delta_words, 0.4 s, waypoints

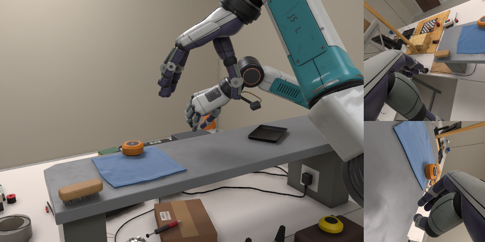R 46 341 1050, -26 83 50, -89 -1 -45, 14, tips 15 33 122, 21 62 122, 4 62 123, -12 63 120, -28 65 108. L 31 134 606, 0 100 0, 96 0 -28, 93, tips 15 10 122, 21 -103 119, 4 -105 123, -13 -106 119, -28 -102 98. Camera 409, 0 30 96, 100 1 0

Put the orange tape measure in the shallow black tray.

R left 116 down 13 near 48 tipaway 12 tipleft 7 open 1t500500500i500500500m500500500l500500500 L right 0
